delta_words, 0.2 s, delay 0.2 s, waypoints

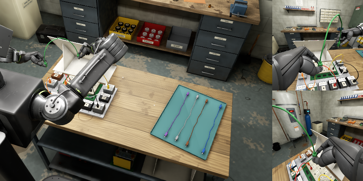R -277 884 1047, -65 75 -15, -23 0 97, 2, tips 13 29 104, 13 49 105, 6 38 55, -8 35 49, -19 35 44. L -450 885 971, 67 74 -8, -12 0 -99, 1, tips 13 -30 104, 13 -50 105, 5 -37 54, -8 -36 48, -19 -35 43. Base. Camera 1214, 3 74 67, 100 -5 0

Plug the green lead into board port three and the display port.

R right 2 cw 1 close 2t501506498i500494499m500500499r500500500l501500499 L right 2 tipaway 0 close 1t501494498i501506498m500500500r499500499l501500500 B504546500
